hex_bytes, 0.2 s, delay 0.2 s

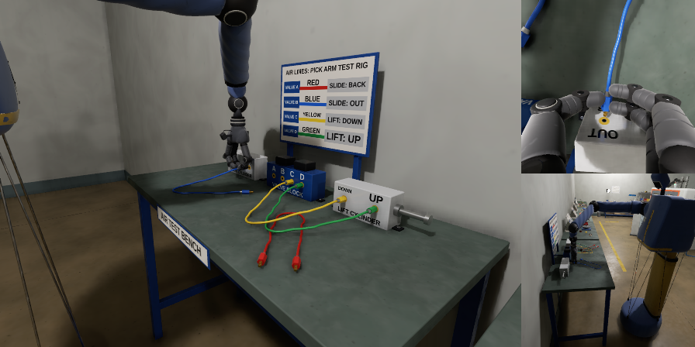R -90 283 1165, 0 100 0, -64 -1 77, 5, tips 0 -16 160, 15 10 161, -15 12 161. Base. Camera 336, 0 25 97, 100 0 0

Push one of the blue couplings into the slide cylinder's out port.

7C07F6817800800800FFF800800800800800800800800800800800800
